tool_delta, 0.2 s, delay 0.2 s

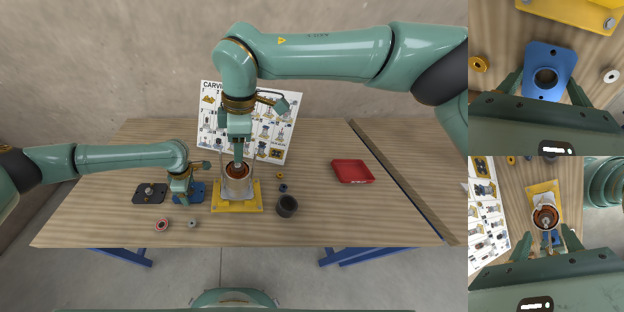R 10 292 288, 0 100 -1, 1 -1 -100, 58. L -170 529 295, 0 100 -1, 1 -1 -100, 84. Base. Head 0 48. Camera 546, 0 74 67, 100 0 0

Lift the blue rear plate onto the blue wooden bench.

R501499539 L500500500500500499526 B500500500
